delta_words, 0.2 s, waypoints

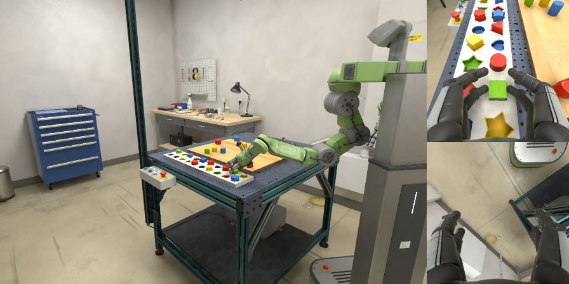R 1101 434 1553, 0 100 0, -99 0 -11, 126, tips 18 -74 147, 18 74 147, -18 74 147, -18 -74 147. L 102 469 1241, -50 66 56, 75 0 67, 33, tips 18 25 147, 18 -25 146, -18 -25 147, -18 25 147. Base. Camera 523, 0 25 97, 100 1 0

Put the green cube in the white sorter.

R right 0 tipaway 0 L right 0 open 13t500506500i500493500m500493500r500508499 B500500500
